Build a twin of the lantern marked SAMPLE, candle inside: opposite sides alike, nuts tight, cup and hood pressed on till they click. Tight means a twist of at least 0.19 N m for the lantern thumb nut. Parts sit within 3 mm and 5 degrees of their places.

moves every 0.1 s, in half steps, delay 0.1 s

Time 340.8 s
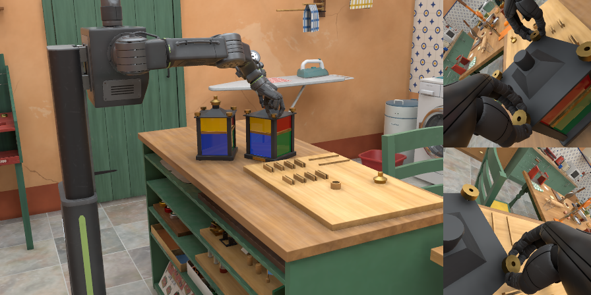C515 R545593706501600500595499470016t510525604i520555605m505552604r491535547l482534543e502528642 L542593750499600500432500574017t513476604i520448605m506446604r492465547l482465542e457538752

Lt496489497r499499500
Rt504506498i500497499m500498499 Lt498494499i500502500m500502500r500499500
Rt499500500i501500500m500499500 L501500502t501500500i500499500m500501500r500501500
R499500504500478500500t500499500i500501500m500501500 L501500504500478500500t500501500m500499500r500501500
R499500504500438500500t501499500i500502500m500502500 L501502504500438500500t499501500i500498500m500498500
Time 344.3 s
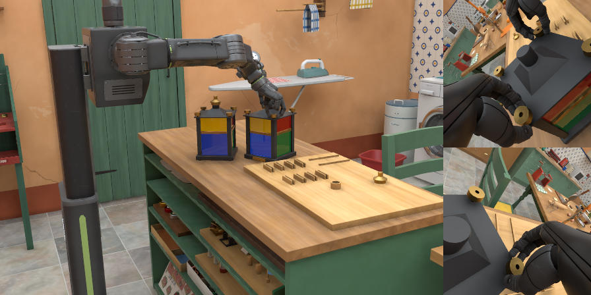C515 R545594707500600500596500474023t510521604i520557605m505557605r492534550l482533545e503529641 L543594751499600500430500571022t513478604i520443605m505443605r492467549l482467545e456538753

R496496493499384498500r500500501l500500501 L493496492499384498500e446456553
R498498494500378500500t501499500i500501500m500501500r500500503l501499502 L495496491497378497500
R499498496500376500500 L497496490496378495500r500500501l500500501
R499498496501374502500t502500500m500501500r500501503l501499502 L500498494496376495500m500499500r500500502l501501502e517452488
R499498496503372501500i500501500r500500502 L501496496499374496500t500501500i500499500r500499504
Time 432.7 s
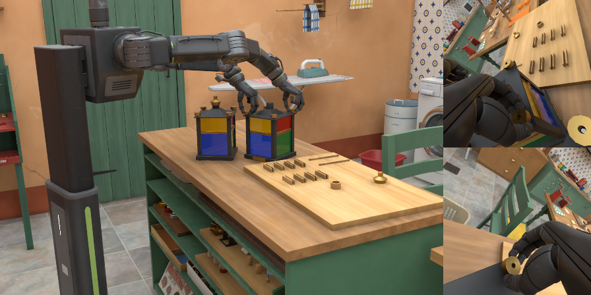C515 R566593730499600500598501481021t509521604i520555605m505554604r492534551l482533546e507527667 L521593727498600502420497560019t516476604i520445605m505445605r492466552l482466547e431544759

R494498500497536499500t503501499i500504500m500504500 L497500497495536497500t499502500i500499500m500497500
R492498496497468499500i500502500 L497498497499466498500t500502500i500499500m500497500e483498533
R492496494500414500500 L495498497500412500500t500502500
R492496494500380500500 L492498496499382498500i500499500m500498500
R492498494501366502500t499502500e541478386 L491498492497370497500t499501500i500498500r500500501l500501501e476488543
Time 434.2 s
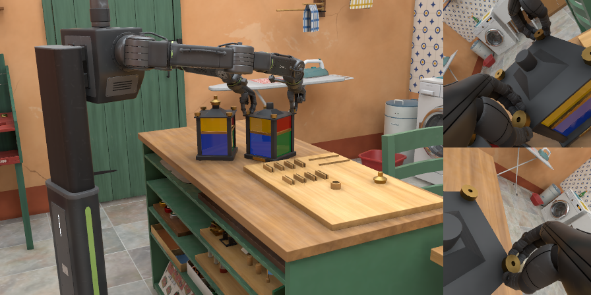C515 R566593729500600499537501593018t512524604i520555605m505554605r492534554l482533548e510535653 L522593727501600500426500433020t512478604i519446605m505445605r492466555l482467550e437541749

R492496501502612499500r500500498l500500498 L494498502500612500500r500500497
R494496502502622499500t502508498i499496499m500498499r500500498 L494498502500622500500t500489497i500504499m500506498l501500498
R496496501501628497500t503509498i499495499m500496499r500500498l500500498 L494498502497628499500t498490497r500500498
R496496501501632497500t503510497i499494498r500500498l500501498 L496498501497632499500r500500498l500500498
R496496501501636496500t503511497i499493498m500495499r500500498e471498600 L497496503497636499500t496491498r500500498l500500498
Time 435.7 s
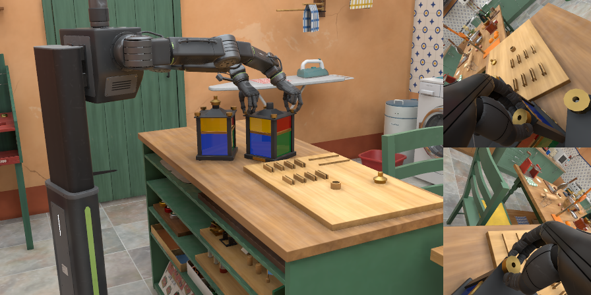C515 R565593730500600500588500453017t511523604i520554605m505553605r491536547l482535543e500532681 L521593727500600500441500581017t514476604i520446605m505446605r492466548l482466543e436543750

R498498501t501502500i500499500m500499500r501500500 L498498501t499499500i500501500m500501500r500500501l500501500
Rt500499500i500501500m500501500 Lt500501500i500499500m500499500r501501501l500501501
Rt500499500i500502500m500502500r500499500 Lt500501500i500498500m500498500
Rt501499500i500503500m500503500 Lt500502500i500498500m500498500
Rt501499500i500503500m500503500 Lt500502500i500497500m500497500
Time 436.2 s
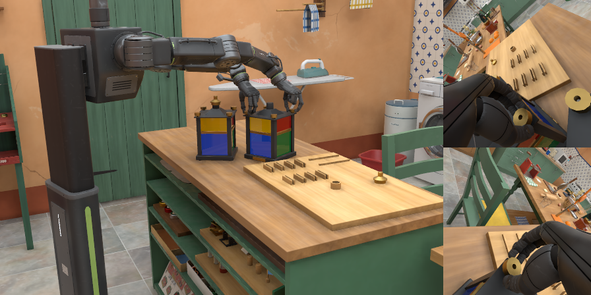C515 R566593730500600499588500453023t510520605i520556605m505555605r492535547l482536543e500532681 L522593727500600500441500581022t514479605i520444605m505444605r492466549l482466544e436543750

Rt501497500i500504500m500504500 Lt500503500i500497500m500497500
Rt501497499 Li500498500
Rt501498500 Lt499501500m500498500r499500503l501501502
Rt501500500i500501500m500501500r500498502l500498502 Li500499501r499501503l501501504
R495498497500488500500m500501500r500499505l500499502 L496498501500488500500r500501503
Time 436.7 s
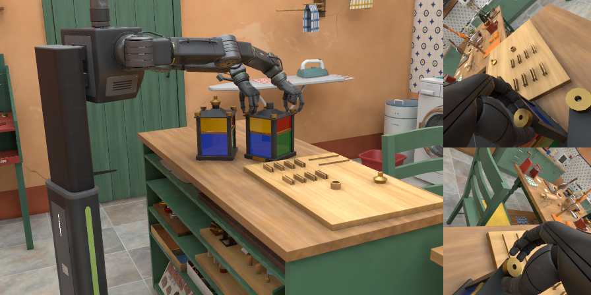C515 R566593730500600499588500453029t511517604i520560605m505559605r492534548l482535543e500532681 L522593727500600499442500581028t514481605i520441605m506440605r492466551l482467546e436543750

R496498499500450500500t501501500l500499503 L496498501502450499500t499500500i500499500r500499503e478494549
R497498497500412500500r500500503 L496498499502410499500r500499503l500500501
R494498496501384502500r500500502l501498503 L491498497500384500500r500499503l500500501
R492498496503372501500r500500502l501498503e542476388 L489500493497374499500l500500501e482466542
R491496497503368501500 L491500492495372497500r500500501l500500502e497494509
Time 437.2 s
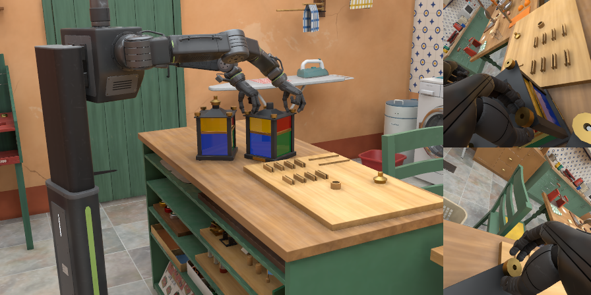C515 R566594730500600499600500498029t512518604i520560605m505560605r492534553l482533547e506527669 L522593728499600502411498545028t513481605i520440605m505440605r492466555l482467548e432540760

R493498498503368501500r500500502 L496498495496370495500e509512482
R495496497502370499500t500502500i500498500m500498500l500501502 L499496498499370496500t500497500i500501500m500502500
R497496499504374499500t500505500i500495500m500496500l500501501 L500496500501372496500t500495500i500504500m500505500
R499496498504376499500m500496500 L501496502501374497500t500495500
R501496497504392499500t500504500i500495500m500496500 L498496501501388497500t500495500i500504500m500505500
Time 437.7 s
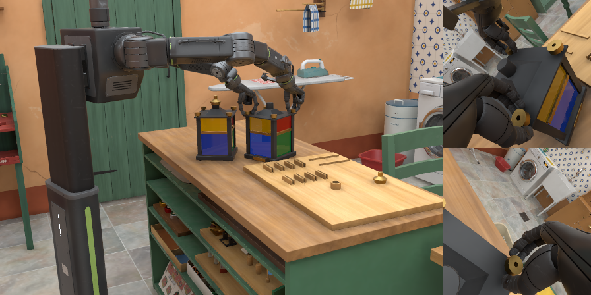C515 R565593730500600498557502582022t512522604i520556605m505557605r492534555l482533550e511531652 L522594727500600499412499452022t513478605i520443605m505444605r492466555l482467550e435540754

R497498499506426500500t500504500i500496500m500496500 L496496499502424499500t500501500i500504500m500504500
R496498499504474501500t500502500i500499500m500499500 L494498500502474499500t500498499i500499500m500501500
R496498499502534499500t501506498i499497498m500499499r500500499l500500499 L494500502501534502500t501493498i499500500m500502499l500500499e491494524
R494498500499580498500t501510497i499494498m500497498r500500497l500500498 L492500502500580500500t501488497i499502499m499505498r500500497l500500498
R494498500499608498500t501510497e504438499 L492498502500606500500t501488497i499504499m499506498
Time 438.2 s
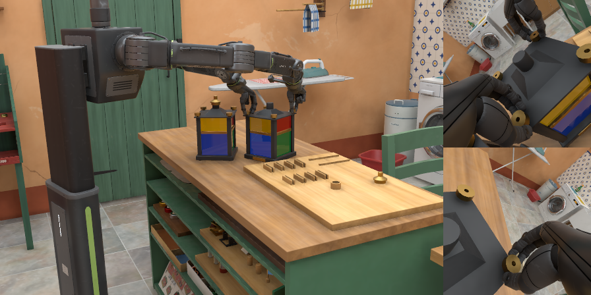C515 R566594729500600499541501591018t512524604i520555605m505554605r492534555l482533549e510535653 L522593726500600500423500436019t513477604i520445605m506445605r492466555l482467549e437540749

R492498502502618499500t502510498i499493499m500496499l501500498 L494498502500618500500t499489497m500506498l501500498
R494498502502624499500r500500498l501501498e488450554 L497498503498626501500i500503499m500507497r500500498l501499498
R496496501501630497500i499493498r500500498 L497498503497630499500t497490497r500500498
R496496501501634496500r500500498l500500498 L497496505497634499500r500500498l500500498
R498496501499632496500 L497496505497630497500r500500498l500500498
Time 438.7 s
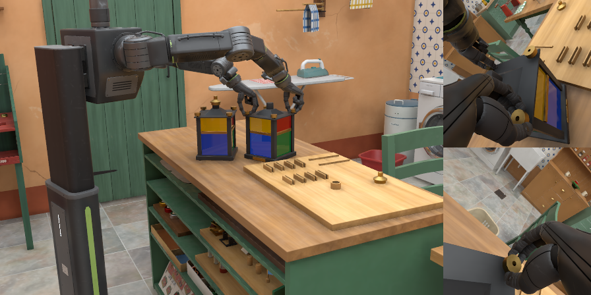C515 R565594729498600500595502531017t511525604i520555605m505554604r492534551l483534546e510524657 L521594726498600501401498515016t515475604i520447604m505446605r492466551l483466546e431540761

R496496501499598496500t504510497r500500498l500500498 L499496503496598495500
R496496501499558498500 Lt496490498r499500498l500500498
Rt505512497i499495499r500501498l500501498 L500498500497524497500
Lt495490497m500506498r500499498l500499499
hold
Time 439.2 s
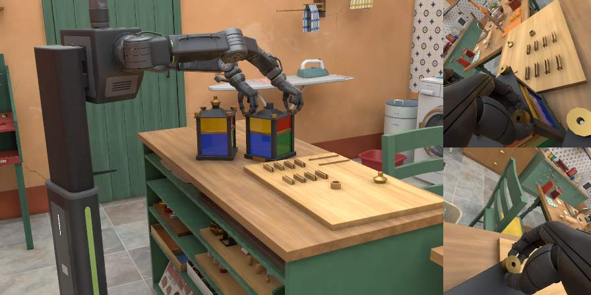C515 R565593729500600500598500479017t511524604i520554605m505553604r492534548l482534544e505526671 L521594727500600500421500562016t515476605i520447604m505446605r491466548l482466544e432545758

L499498503
Ri499494498r499501499l500501500
Lt495489497r499499499l500499499
R496498501498504501500 L499498503500504500500
R499498503498528501500 L499498503500528500500e517490474
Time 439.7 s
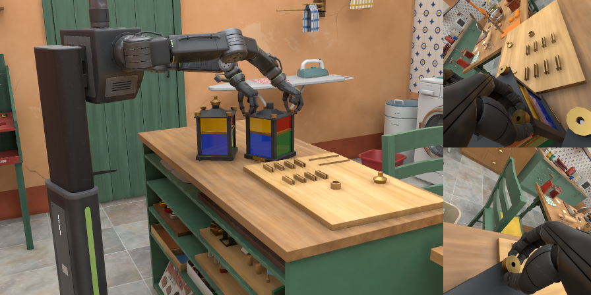C515 R565593729500600500598500479017t511524604i520554605m505553604r491535547l482535543e505526671 L521594726500600500422500562016t514476604i520447604m505446605r492465547l482465543e432545758

R499498503498552501500 L499498504500552500500
R497498503500552500500t506512497r500501500 L499496504497552499500t494489497
L501498502497536499500
R496498501500516500500
hold
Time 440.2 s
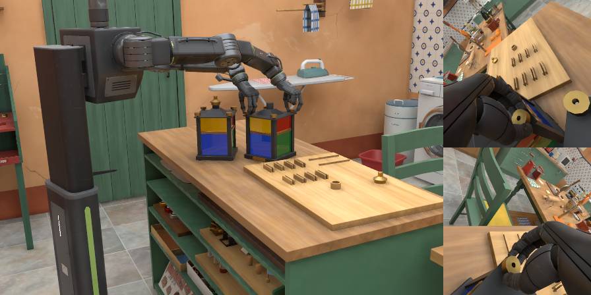C515 R565593729500600500589500454017t511523605i520553605m505553604r491536547l482535543e500531680 L521593727500600500441500581017t514476605i520447604m505446605r491464547l482465542e436543751

hold
hold
Rt503507498i499497499m500499499 Lt497494498i500501500m500503499
Rt500501500i500499500m500499500 Lt500499500i500501500m500501500
Rt500499500i500501500m500501500 Lt500501500i500499500m500499500
Rt501498500i500502500m500502500 L498498501t500501500i500498500m500498500
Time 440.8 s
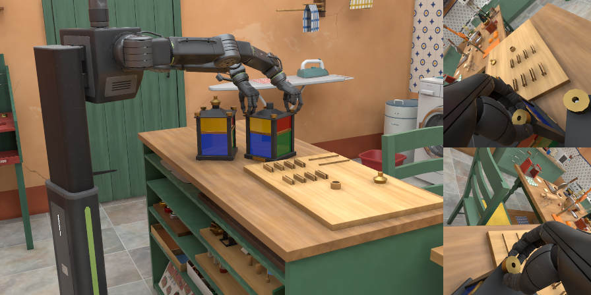C515 R566593730500600500588500453019t510522605i520554605m505553604r491536547l482535543e500531681 L521593727500600500442500581018t514477605i520447604m505446605r491464547l482465542e436543750

Rt501498500i500503500m500503500 Lt499502500i500497500m500497500
Rt501498500i500503500m500503500 Lt499502500i500497500m500497500
Rt501497500i500503500m500504500 Lt499503500i500497500m500496500
Li500499500
Rt501499500i500502500r500500501l500498502 Li500499501r500502502l500501501
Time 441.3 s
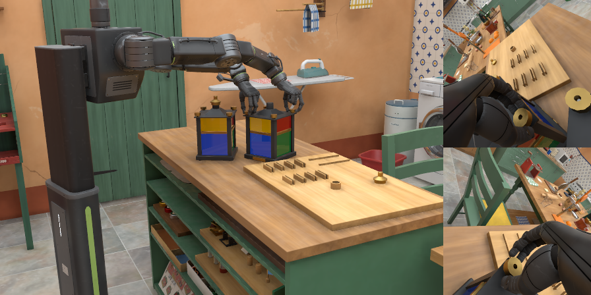C515 R566593730500600500588500453028t511518605i520558605m505558604r491536547l482535543e500531681 L522594727500600500442500581027t514481605i520442604m505441605r491464547l482465542e436543751

Ri500502500m500502501r500498505l500499502 Li500499501r500501505l501502504
R496498499500480500500t501501500r500499504l500498504 L496496501500480500500i500498501r500501504l500501503e492494520
R496498499500440500500 L496496501502440499500l500501505
R495498497500402500500r500500502l500500502e548458401 L494498502502400499500t499500500r500500502l500501503e468468576
R492496496502380499500l501500501 L491500497499380498500l501501503
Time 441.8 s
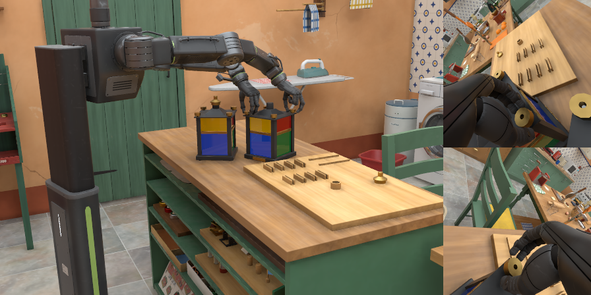C515 R566594730500600499595500469029t512518605i520560605m505560605r492535552l482533547e502529677 L522593728499600501428499569029t513482605i520441606m505440605r491466551l482467547e435542754

R492496496503372501500r500500502l501500501 L490500495495374497500r500500502e488468533
R492496496503372501500r500500502l500500501 L492500494495374497500r500500502e499502503
R495496497503372501500l500500501 L497498497497374497500l500500501e507534477
R497496499502372499500t500504500i500497500m500496500r500499502l500500502 L500496500499372496500t500495500i500505500m500504500r500500502
R500496500504374499500t500506500i500496500m500495500 L501496502501372496500t500493500i500506500m500505500
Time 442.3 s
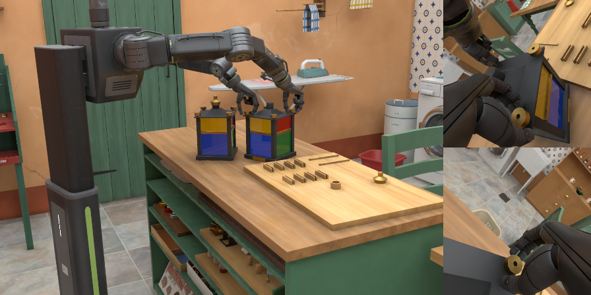C515 R565594730499600498585502553029t513519605i520560605m505560605r492534554l482533549e510525656 L521594727499600500400499491029t513482605i520441606m505440605r491466554l482467550e431539761

R502494499504376499500i500496500m500495500 L499496503501372497500t500493500i500507500m500505500
R501496497506396498500t500505500i500496500m500495500 L496496499501394497500t500498499i500502499m500501499
R497496499506432498500t500500499i500496501 L496498499502432499500t501493498i499502499m500501499
R496500499504488499500t500504499i500499500m500498499 L496500499502486499500t502489496i499504498m500503498r500500497l501500498
R494498502502546499500t501508497i499497498m500497498r500500498l500500498e504470486 L496500501501544502500t501487496i499505498m500505498e485496532
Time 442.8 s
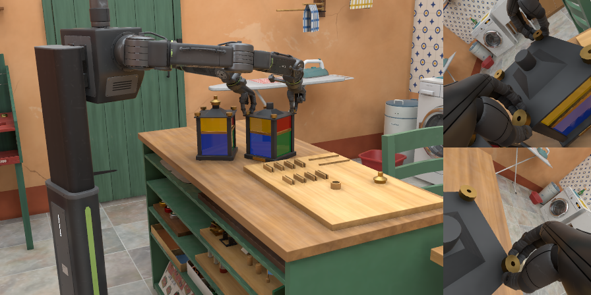C515 R566593730500600499530501595019t513523605i520556606m505554606r492534556l482533550e510535654 L522593727501600500430500428019t512477605i520447605m505444605r491466555l482467550e437542748

R494498500500588500500t501513497i499495498m500496498l501500498 L494498502500586500500t502492498i500503499m500504499
R494498500502610499500r500500497 L494498502500610500500t501491498r500500498l501500498
R494498500502620499500l501501498 L494498502498622501500t500490497i499504499r500500498
R496498501501626497500t504511497i499494498m499495498r500500498 L494498502498628501500t499489497m500504499r500500498l500500498
R498498501501632497500t506510497r500500498l500500498 L494498502498632501500i499505499r500500498l500500498
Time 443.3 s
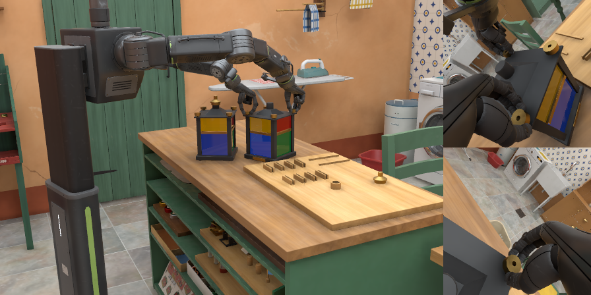C515 R565594729499600499580502560017t509525604i520555605m506554605r492534553l482534547e511526653 L521594726499600500402499482017t513476604i520447605m505445605r492466551l483467547e433541758

R498496501501634496500r500500498l500500498 L497498503497634499500r500500498
R496494501499626496500 L499496503497626497500t499491498m499506498r500499498l500499498
R495494504499590496500t509511498m500499500r500500498l500500498 L499496503496590495500
Rt511511497r500500498
Rl500501498 L498498501497520497500t498489497m500504499r500499498l500499499
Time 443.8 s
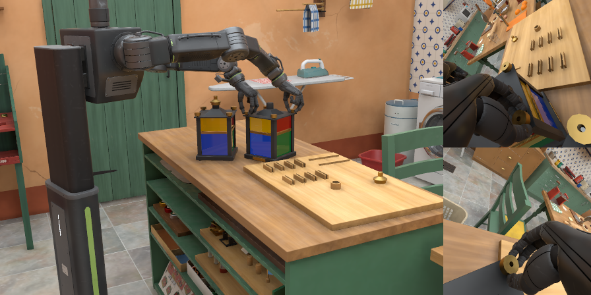C515 R566593729499600500599501484014t507525604i520554604m505550604r492534550l482534545e506525668 L521593727499600501419499559017t513476604i520448605m505446605r492465549l482466544e431545759

Rt511512497r500501498
R497498505
R497498505500502500500
hold
Lt497489497m500504498r500499500
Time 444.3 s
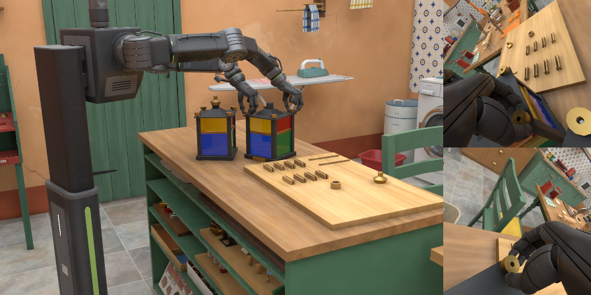C515 R565593729500600500598500479016t510524604i520554605m505551604r492534548l482535543e505526671 L521593726500600500422500563017t513476604i520448605m505446605r492465547l482465543e432545758

R497498505500520500500r500501499 L499500503498518501500e512488484
R499498504500548500500 L499500504500546500500
R497498505500556500500 L499498503500556500500
R497498505500542500500
hold
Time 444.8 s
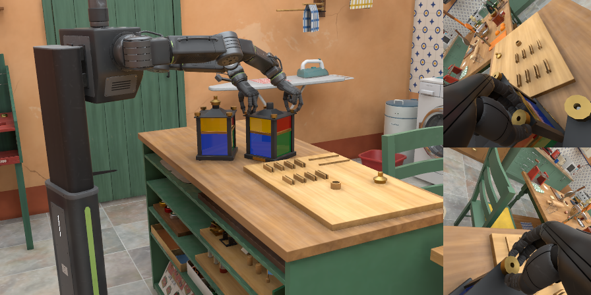C515 R565593729500600500590500456016t508524604i520554605m505552605r492535547l482535543e501530679 L521593727500600500439500579017t512476604i520448605m505446605r492464547l482465543e435544752

L501498502498508501500t496490497
hold
hold
hold
hold
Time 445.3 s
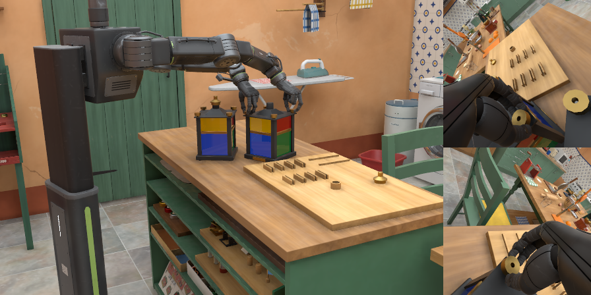C515 R565593729500600500588500453016t508524604i520554605m505552605r492535547l482535543e500531681 L521593727499600500441500581017t512476604i520448605m505446605r492464547l482465543e436543750

Rt508509498i499496499r500501500 Lt497492498i500503499m500503499
Rt502503500i500499500m500499500r500501500 Lt499498500i500501500m500501500
Rt500499500i500501500m500501500r500499500 Lt500501500i500499500m500499500
Rt501499500i500502500m500502500r500499500 Lt500501500i500498500m500498500
Rt502498500i500503500m500502500 Lt499501500i500498500m500498500
Rt502498500i500503500m500503500 Lt499502500i500498500m500497500
Rt502497500i500503500m500504500 L493498498t499503500i499497500m500497500
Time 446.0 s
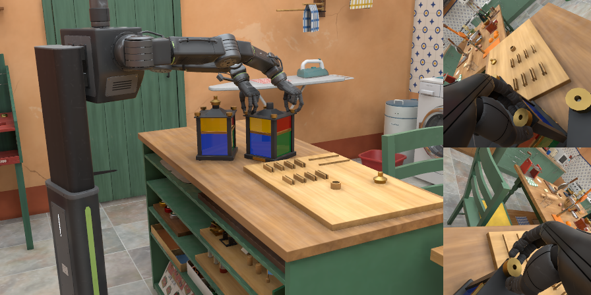C515 R566593730500600500588500453023t506520604i520556605m505554605r492535547l482535543e500531681 L522594727499600500441500581022t512479605i521445605m505444605r492464547l482465543e436543750

Rt502498500i500501500 Li499497500
Rm500503500r500500501l500500501 Li500497500r500500501l500500501
Rt503500500i500501500r500498502l501498502 Lm500499500r500502503
Rt503500500m501502500r500499505l500498504 Lt501500499i500498500r500503503l500501504
Rt503500500r500499504l500499503 Lr500502504l500501503
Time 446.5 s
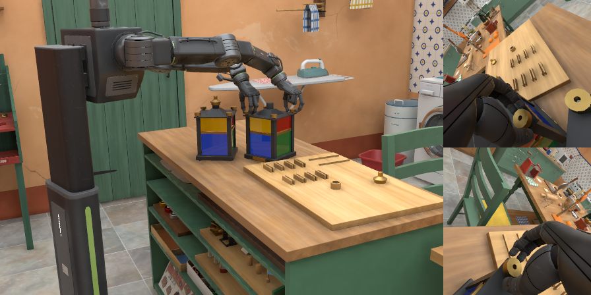C515 R566593730500600500588500453028t510518604i520559605m505559605r492534549l482534544e500531681 L522594727499600500442500581028t512482605i520441605m505441605r492465549l482465544e436543750

R495498497500490500500t502497500i500504500m500504500l500500502 L496498501500490500500t501500500r500500505
R495498497500454500500m500504500r499501503l500500501 L496498501502454499500l501501503e477494547
R495496497500416500500l500500501 L496498501502414499500
R494496496500386500500r500501503l500500501 L493498498499386498500r500500502e469460573
R492496496501374502500r500500502l500500501 L490500495497376497500l500500501e478464549
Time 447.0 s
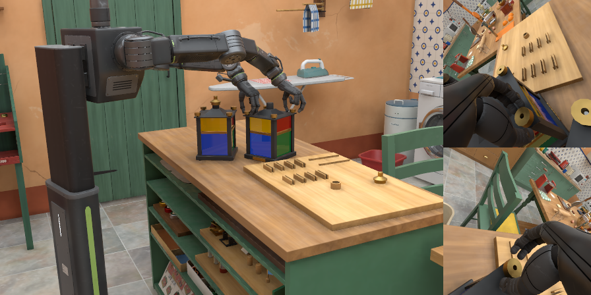C515 R566593730500600499599500487035t512516604i520563605m505564605r491534554l482533548e506526669 L522594728499600502416498554029t513482605i520440605m505440605r492466555l482467549e432541759

R492498496501368502500l501500501 L492498494497372497500l500500501e492490515
R493498498503368501500l501500501 L494498496497370497500e506514486
R496498499504370499500l501500502 L499496498499370496500t500498500i500501500m500501501
R498496501504372499500 L502496499499370496500t500494500i500505500m500504500
R501494497504376499500l500500501 L501496502501372496500
